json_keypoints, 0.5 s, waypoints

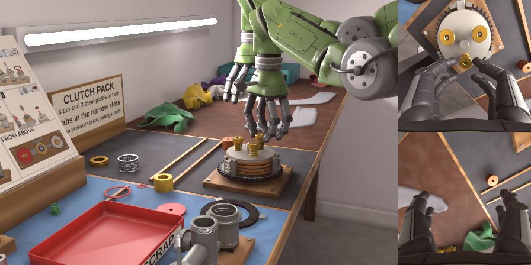R 415 -337 141, 0 0 -100, 63 78 0, 126, tips 18 -74 147, 18 74 146, -18 74 146, -18 -74 147. L 340 -92 105, 0 1 -100, 71 -71 -1, 28, tips 19 22 147, 18 -22 146, -18 -21 146, -18 21 146. Base. Camera 247 833 391, 25 -92 -29, -96 -26 -1
{"right": {"points": [415.2, -336.7, 260.9, 369.4, -393.4, 140.8, 461.2, -279.8, 141.0], "thumb": [18.0, -74.5, 146.9], "index": [18.4, 74.2, 146.3], "middle": [-18.4, 73.8, 146.4], "ring": [-18.4, -74.0, 146.7]}, "left": {"points": [340.4, -92.6, 224.6, 356.7, -108.5, 104.4, 323.0, -74.7, 104.8], "thumb": [19.0, 21.7, 146.7], "index": [18.4, -22.1, 146.2], "middle": [-18.4, -21.3, 146.5], "ring": [-18.4, 21.4, 146.5]}, "base": [0.0, 0.0, 0.000]}

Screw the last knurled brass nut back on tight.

{"right": {"points": [415.5, -336.1, 260.8, 370.6, -393.6, 140.8, 461.3, -279.1, 140.9], "thumb": [18.0, -74.4, 146.9], "index": [18.4, 74.1, 146.4], "middle": [-18.4, 73.1, 147.0], "ring": [-18.4, -73.8, 146.9]}, "left": {"points": [360.3, -96.7, 224.9, 380.1, -88.7, 104.7, 338.6, -104.7, 105.0], "thumb": [18.0, 18.7, 146.7], "index": [18.4, -20.1, 146.2], "middle": [-18.4, -18.7, 146.5], "ring": [-18.4, 18.7, 146.5]}, "base": [-0.1, 0.5, -0.001]}
